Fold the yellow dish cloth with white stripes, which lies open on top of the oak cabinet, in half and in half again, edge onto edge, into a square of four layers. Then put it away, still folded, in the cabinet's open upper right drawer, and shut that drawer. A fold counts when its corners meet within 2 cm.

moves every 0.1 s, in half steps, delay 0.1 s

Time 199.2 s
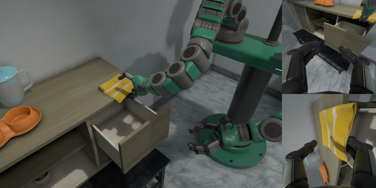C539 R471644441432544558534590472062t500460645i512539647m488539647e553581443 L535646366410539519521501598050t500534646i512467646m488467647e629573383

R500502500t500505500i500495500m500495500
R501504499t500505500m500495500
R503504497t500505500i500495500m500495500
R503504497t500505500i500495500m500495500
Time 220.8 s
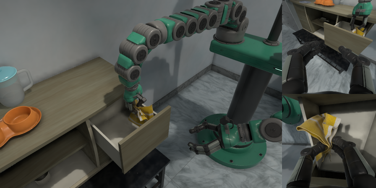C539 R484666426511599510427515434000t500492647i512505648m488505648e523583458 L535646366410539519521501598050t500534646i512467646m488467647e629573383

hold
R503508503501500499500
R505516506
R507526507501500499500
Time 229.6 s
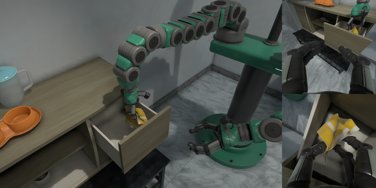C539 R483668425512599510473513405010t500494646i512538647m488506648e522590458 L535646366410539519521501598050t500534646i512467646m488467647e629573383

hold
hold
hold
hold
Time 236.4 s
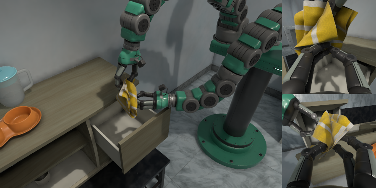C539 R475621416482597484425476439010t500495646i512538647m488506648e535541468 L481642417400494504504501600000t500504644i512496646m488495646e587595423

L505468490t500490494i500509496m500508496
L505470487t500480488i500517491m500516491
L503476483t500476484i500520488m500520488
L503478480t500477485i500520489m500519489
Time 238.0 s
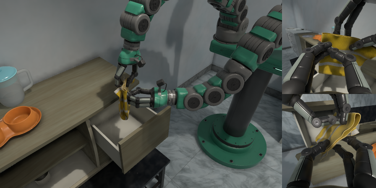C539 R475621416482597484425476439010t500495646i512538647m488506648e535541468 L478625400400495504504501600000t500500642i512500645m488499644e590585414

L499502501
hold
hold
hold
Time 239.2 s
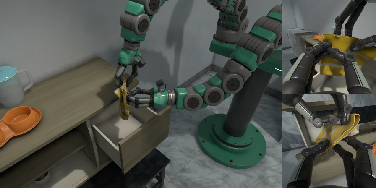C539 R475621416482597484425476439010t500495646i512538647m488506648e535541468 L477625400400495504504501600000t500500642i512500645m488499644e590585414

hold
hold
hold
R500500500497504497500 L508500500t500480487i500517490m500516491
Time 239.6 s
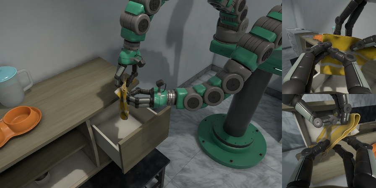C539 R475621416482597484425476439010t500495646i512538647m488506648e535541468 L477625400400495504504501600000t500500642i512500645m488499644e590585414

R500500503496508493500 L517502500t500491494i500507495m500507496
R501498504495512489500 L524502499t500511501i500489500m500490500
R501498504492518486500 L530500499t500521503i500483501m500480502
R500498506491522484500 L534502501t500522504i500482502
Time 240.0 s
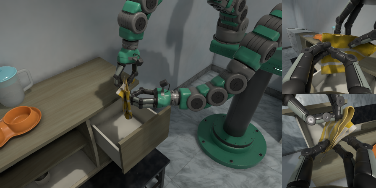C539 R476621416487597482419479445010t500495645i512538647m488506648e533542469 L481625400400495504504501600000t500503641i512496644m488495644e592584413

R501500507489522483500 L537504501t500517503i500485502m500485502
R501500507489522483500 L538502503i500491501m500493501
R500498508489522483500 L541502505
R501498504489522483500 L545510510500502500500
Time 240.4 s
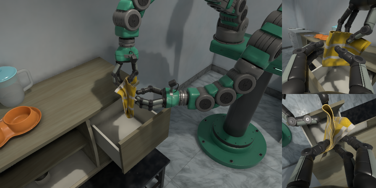C539 R476621418495597476409486461010t500495645i512538647m488506648e529544472 L490626401400494503503501600028t500524645i512478646m488478646e597581411

R501498507489524483500 L548512510
R501498507491522481500 L551510510500504503500
R500496506492522480500 L555512514
R500498506493524481500 L555514514500504503500
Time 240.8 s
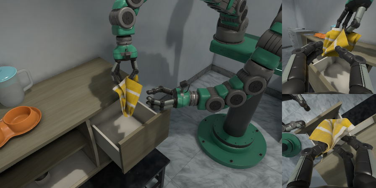C539 R476621419504595469403497478010t500495645i512538647m488506648e525545476 L501629403400494505505501600030t500524645i512477646m488477647e603579407

R501500504493524481500 L553514516500504503500
R503502506495522480500 L553514516498504504500
R501502507495522480500 L553516513500504503500
R500502506493524481500 L553516516500504503500
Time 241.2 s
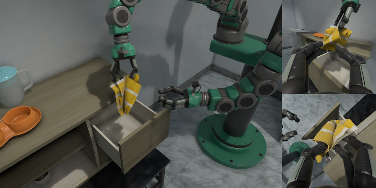C539 R477620420512592463401510495010t500495645i512538647m488506648e522548479 L513632407400492506506501600030t500524645i512477646m488477647e610580404

R498500507493524481500 L552512514500504503500
R501498504493520484500 L548514513500504503500
R501498504495516486500 L542514513500504503500
R500500503496512490500 L532510508
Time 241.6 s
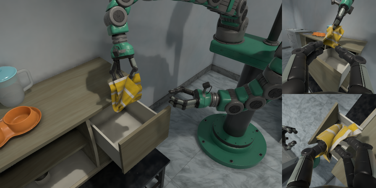C539 R477620421516588456403523510010t500495645i512538647m488507648e520551483 L523634410401491508508501600030t500524645i512477646m488477647e616582400

R501502501497508494500 L522506506
R500498500499504496500 L511504503501502501500
hold
L500502500
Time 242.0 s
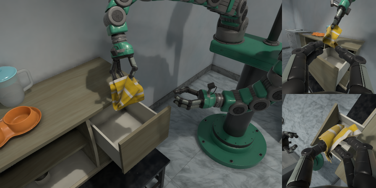C539 R477620421518587454405528515010t500495645i512538647m488507648e519552485 L527635411401489509509501600030t500524645i512477646m488477647e619584398

hold
hold
hold
hold
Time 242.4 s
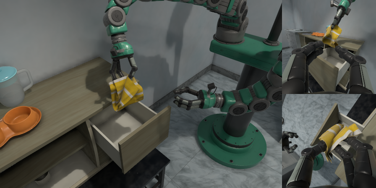C539 R477620421518587454405528515010t500495645i512538647m488507648e518552485 L527635411401489509509501600030t500524645i512477646m488477647e619584398

hold
hold
hold
hold
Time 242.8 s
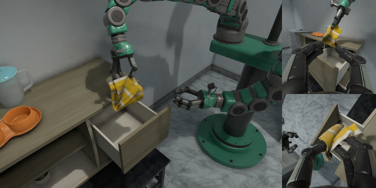C539 R477620421518587454405528515010t500495645i512538647m488507648e518552485 L527635411401489509509501600030t500524645i512477646m488477647e619584398

hold
hold
hold
hold
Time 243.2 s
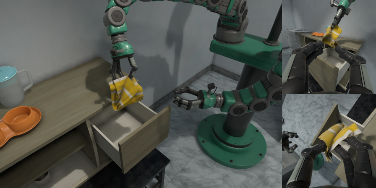C539 R477620421518587454405528515010t500495645i512538647m488507648e518552485 L527635411401489509509501600030t500524645i512477646m488477647e619584398

hold
hold
hold
hold
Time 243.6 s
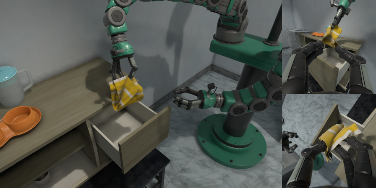C539 R477620421518587454405528515010t500495645i512538647m488507648e518552485 L527635411401489509509501600030t500524645i512477646m488477647e619584398

hold
hold
hold
hold
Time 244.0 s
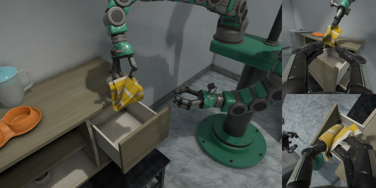C539 R477620421518587454405528515010t500495645i512538647m488507648e518552485 L527635411401489509509501600030t500524645i512477646m488477647e619584398

R504500502 L496502498499506499500t500497500i500503500m500503500
R508500506500498497500 L490504498497512497500t500495500i500504500m500505500
R512500510502496493500 L486504497499520496500t500495500i500504500m500505500
R517502515502496490500 L483504494499524496500t500495500i500504500m500505500
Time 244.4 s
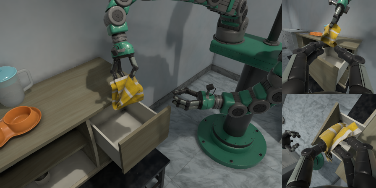C539 R478620422520587454405529514010t500495645i512538647m488507648e519551485 L526636411402491515515502599024t500521645i512480646m488480647e618584397

R522500515500494489500 L482504495497526494500t500495500i500504500m500505500
R521500516499494487500 L480502494497526494500t500495500i500504500m500505500
R521502516500494486500e485506514 L482504495497528494500t500495500i500504500m500505500
R522500518500494486500e484498518 L480504494497526494500t500495500i500504500m500505500
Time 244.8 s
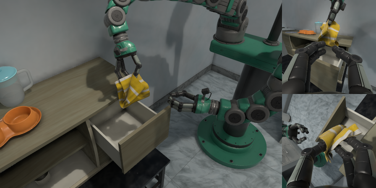C539 R483620425529585455408537510010t500495645i512538647m488507648e517552487 L522637411407495535535502594013t500515645i512484646m488486647e615584392

R522498518500494486500e485498517 L480508497496526493500t500495500i500504500m500505500
R522500518500494486500e485504514 L480508497497526494500t500495500i500504500m500505500
R519502515500494489500e488506511 L482506495497526494500t500495500i500504500m500505500
R515502513500494492500e490504510 L483506497497522494500t500495500i500505500m500506500
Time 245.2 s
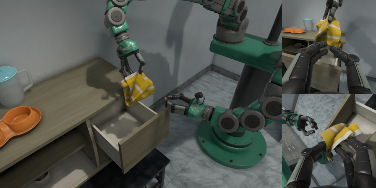C539 R488620429538582457411545507010t500495645i512538647m488507648e515551491 L518639410416500554554502584002t500509645i512488646m488491647e611587387

R511500509502496493500e490506507 L487504495499516496500i500505500m500504500
R505500506500498494500e493506504 L492502497499510499500i500505500
Li500501500m500502499
R501500501 L499500499500500500500t500492496i500505498m500507497
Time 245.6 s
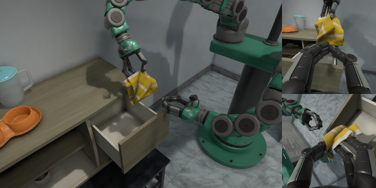C539 R490620430543580458413549505010t500495645i512538647m488507648e513552492 L515640410423503563563502577000t500506646i512494647m488495647e609591383

Lt500484492i500510495m500513494
Lt500475484i500518490m500520489
R500500500 L500500500t500482489i500513493m500515492
Lt500491495i500506497m500509496
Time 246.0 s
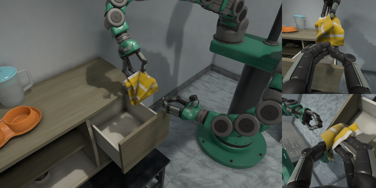C539 R490620430543580458413549505010t500495645i512538647m488507648e513552492 L515640410422503563563502578000t500500643i512497645m488498646e609591383

Lt500496498i500502499m500505498
Lt500502501i500498501m500500499
Lt500502500i500498501m500500499
hold
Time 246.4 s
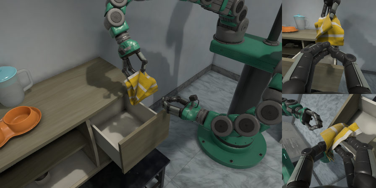C539 R490620430543580458413549505010t500495645i512538647m488507648e513552492 L515640410422503563563502578000t500503644i512495646m488496646e609591383

Lm500501500
hold
hold
hold
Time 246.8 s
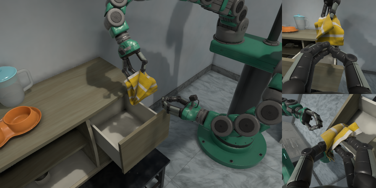C539 R490620430543580458413549505010t500495645i512538647m488507648e513552492 L515640410422503563563502578000t500504644i512494646m488496646e609591383

hold
Li500501500
hold
hold
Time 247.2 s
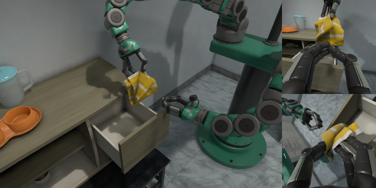C539 R490620430543580458413549505010t500495645i512538647m488507648e513552492 L515640410422503563563502578000t500504644i512495646m488496646e609591383

hold
hold
hold
hold
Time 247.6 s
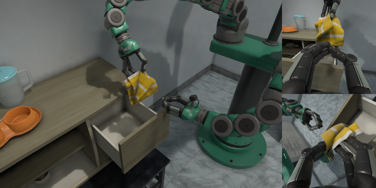C539 R490620430543580458413549505010t500495645i512538647m488507648e513552492 L515640410422503563563502578000t500504644i512495646m488496646e609591383

hold
hold
hold
hold
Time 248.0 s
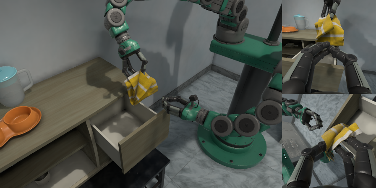C539 R490620430543580458413549505010t500495645i512538647m488507648e513552492 L515640410422503563563502578000t500504644i512495646m488496646e609591383

hold
L499500501
L491498508
L484498515
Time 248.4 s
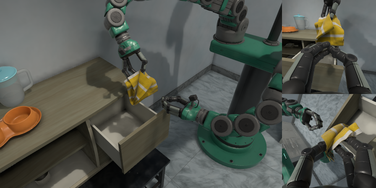C539 R490620430543580458413549505010t500495645i512538647m488507648e513552492 L515640410422503563563502578000t500504644i512495646m488496646e609591383

L475500523
L468500530
L465500536
L465498536
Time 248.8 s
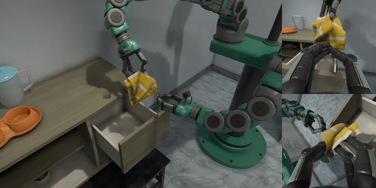C539 R490620430543580458413549505010t500495645i512538647m488507648e513552492 L509639416423503563563502577000t500504644i512495646m488496646e605592387

L465498536
L466498534
L471490525
L480480514
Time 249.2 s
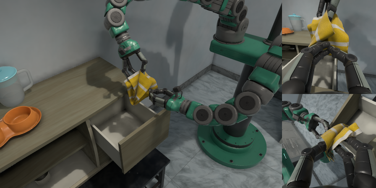C539 R490620430543580458413549505010t500495645i512538647m488507648e513552492 L502639423423503563563502577000t500504644i512495646m488496646e599593393

L487472504
L492470494t500490495i500507497m500509496
L490472490t500480488i500515492m500517491
L488474487t500475484i500519489m500521488
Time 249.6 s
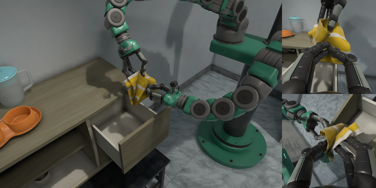C539 R490620430543580458413549505010t500495645i512538647m488507648e513552492 L499633423422503563563502578000t500503643i512496645m488497646e598589395

L485474487
L482476487
L481482488
L478484488t500479486m500519489
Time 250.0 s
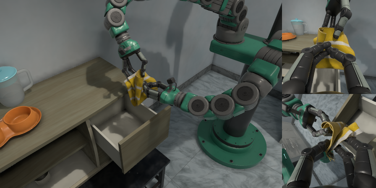C539 R490620430543580458413549505010t500495645i512538647m488507648e513552492 L495627420423503563563502577000t500499642i512498644m488499645e597588394

L475484491
L473486492
L473488495
L473486495
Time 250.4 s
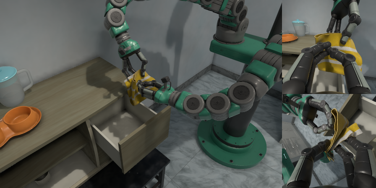C539 R490620430543580458413549505010t500495645i512538647m488507648e513552492 L490625418423503563563502577000t500499642i512498644m488500645e595590393

L470490498
L470496501t500485490i500513493m500514492
L470496503t500490494i500508496m500510495
L472496505t500495496i500504498m500505497
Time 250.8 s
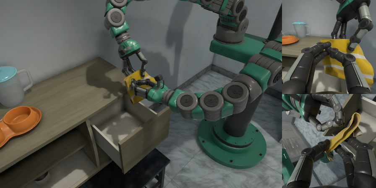C539 R490620430543580458413549505010t500495645i512538647m488507648e513552492 L483623418423503564564502577000t500499642i512497645m488499645e592594394

L474496508t500500499i500500499m500501499
L479500509t500498499i500501500m500503499
L483502508t500487493i500510495m500512494
L489500505t500478485i500518490m500520488
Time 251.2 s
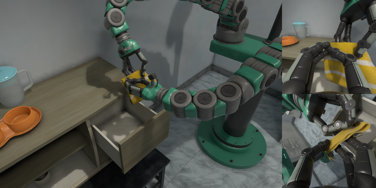C539 R490620430543580458413549505010t500495645i512538647m488507648e513552492 L478622420423503563563502577000t500501643i512495645m488498646e589599396

L496500504
Lt500480486m500519489
L500500500t500480487
Li500516491
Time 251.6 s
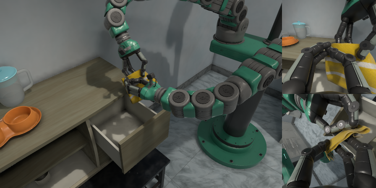C539 R490620430543580458413549505010t500495645i512538647m488507648e513552492 L477622421422503563563502578000t500498641i512498644m488500644e588601397

hold
hold
hold
hold
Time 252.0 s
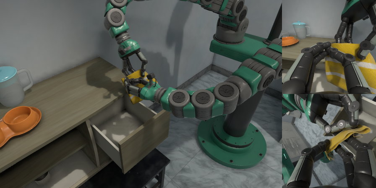C539 R490620430543580458413549505010t500495645i512538647m488507648e513552492 L477622421422503563563502578000t500498642i512498644m488500645e588601397

hold
hold
L506500495
L513500488
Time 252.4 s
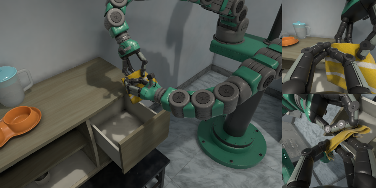C539 R490620430543580458413549505010t500495645i512538647m488507648e513552492 L477622421422503563563502578000t500498642i512498644m488500645e588601397

L522500479
L529500475
L532502473
L532504473
